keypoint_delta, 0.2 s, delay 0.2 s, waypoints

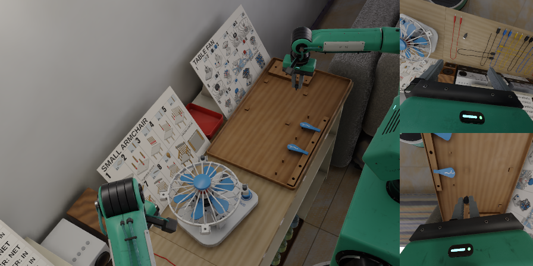R 253 1140 1164, 0 100 1, -93 0 36, 13. L -223 893 422, 0 100 0, -48 0 -88, 110. Base. Camera 1322, -8 76 64, 99 10 0

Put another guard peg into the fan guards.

R460468419488500503512500494 L500500500501500500501499500 B500501500
